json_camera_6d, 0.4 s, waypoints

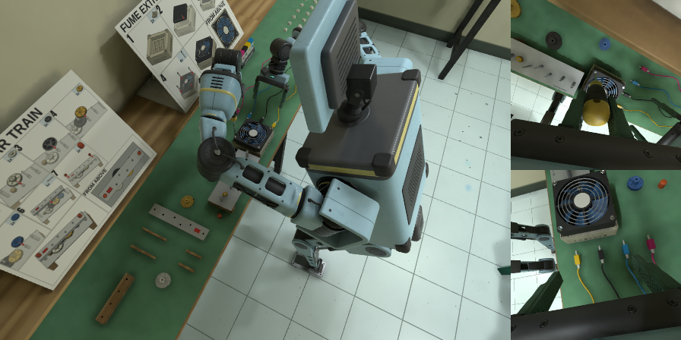R 53 -292 1285, -22 81 54, -90 -38 20, 110. L -80 -220 1083, 0 48 88, 21 -86 47, 32. Base. Camera 1892, 0 -48 -88
{"right": {"position": [0.053, -0.292, 1.285], "rotation": [-0.368, 0.445, -0.817, -0.903, -0.381, 0.199], "gripper": 0.110}, "left": {"position": [-0.080, -0.220, 1.083], "rotation": [-0.978, -0.184, 0.097, 0.208, -0.861, 0.465], "gripper": 0.032}, "base": [0.000, 0.000, 0.000]}

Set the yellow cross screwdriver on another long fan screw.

{"right": {"position": [0.053, -0.292, 1.285], "rotation": [-0.368, 0.445, -0.817, -0.903, -0.381, 0.199], "gripper": 0.110}, "left": {"position": [-0.080, -0.214, 1.092], "rotation": [-0.980, -0.177, 0.093, 0.200, -0.862, 0.466], "gripper": 0.000}, "base": [0.000, 0.000, 0.000]}
